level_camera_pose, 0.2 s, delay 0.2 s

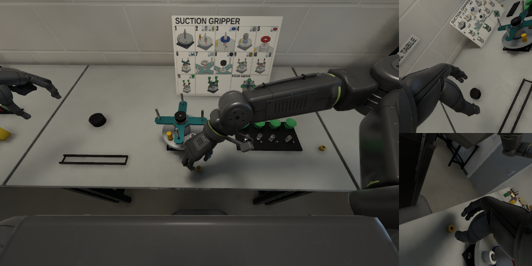R -1 425 166, 0 100 0, -89 0 -46, 33, tips 12 16 104, 20 62 106, 5 62 105, -8 34 56, -18 33 50. L -398 270 259, 0 100 0, -42 0 -91, 64, tips 12 -1 105, 20 -78 105, 5 -78 105, -9 -34 56, -18 -33 50. Base. Head 0 57. Camera 492, 0 84 54, 100 0 0
R500606292500600500411500454033t500500500i500500500m500500500r500500500l500500500 L400568315500600500458500409064t500500500i500500500m500500500r500500500l500500500 B500500500 E500500

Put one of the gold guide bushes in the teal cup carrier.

R500613291500600500413500450034i500500499m500500499 L401568315500600500458500409065
